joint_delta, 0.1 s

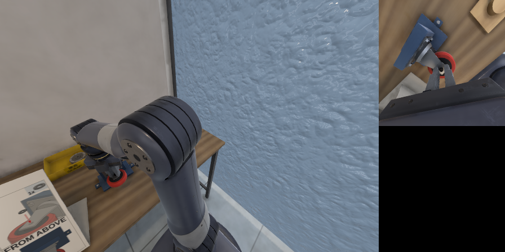R joints -14 16 91 0 73 50, 432 96 109, 0 0 -100, -58 -81 0, 15. Torso joints 346. Base. Camera 1 92 585, 55 -57 -61, -72 -70 0

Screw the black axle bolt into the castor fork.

R499501498500502206500 B500500500
